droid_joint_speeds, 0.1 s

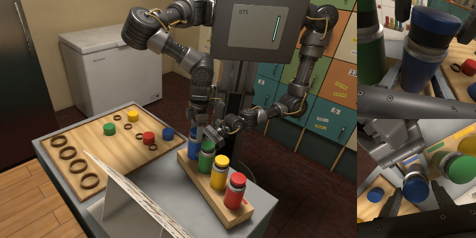R joints 94 27 -122 123 -62 -13 -109, 403 -206 948, 0 0 -100, 94 35 0, 61. L joints 12 0 -68 83 6 -21 12, 401 -205 854, 51 -77 -37, -83 -55 0, 60. Torso joints 855. Base. Camera 1185 -211 1550, -82 -7 -57, -11 99 3

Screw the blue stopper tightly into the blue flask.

[0.00, 0.00, 0.00, 0.00, 0.00, 0.00, -0.03, 0.81, 0.00, 0.00, 0.00, 0.00, 0.00, 0.00, 0.00, 0.55, 0.000, 0.000, 0.000, 0.00]
